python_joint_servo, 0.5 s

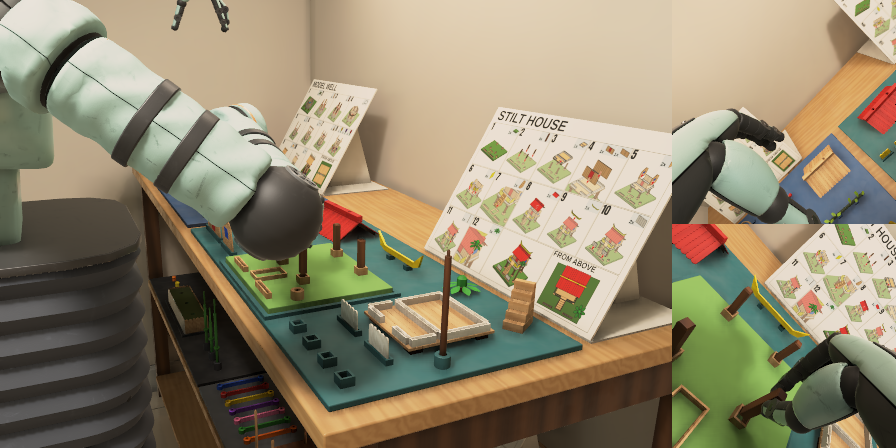R joints 49 31 -64 119 56 -119 122, 411 -41 89, 4 1 -100, 100 -1 4, 0, tips 13 31 104, 13 49 106, 6 38 53. L joints -12 98 47 115 125 -99 58, 375 417 410, -1 0 -100, -100 0 1, 81, tips 13 10 103, 18 -89 104, 3 -90 105. Torso joints 302. Base. Camera 77 -902 388, 40 87 -28, 91 -41 0
right.servo_j([0.853, 0.539, -1.120, 2.074, 0.971, -2.078, 2.130])
right.gripper.move(0.000)
right.move_thumb(0.013, 0.031, 0.104)
right.move_index(0.013, 0.049, 0.106)
right.move_middle(0.006, 0.038, 0.053)
left.servo_j([-0.206, 1.711, 0.824, 2.004, 2.180, -1.723, 1.019])
left.gripper.move(0.081)
left.move_thumb(0.013, 0.010, 0.103)
left.move_index(0.018, -0.089, 0.104)
left.move_middle(0.003, -0.090, 0.105)
torso.move(0.302)
base.move(0.000, 0.000, 0.000)

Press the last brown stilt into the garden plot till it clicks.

right.servo_j([0.841, 0.543, -1.129, 2.075, 0.944, -2.067, 2.133])
right.move_thumb(0.014, 0.039, 0.101)
right.move_index(0.014, 0.040, 0.103)
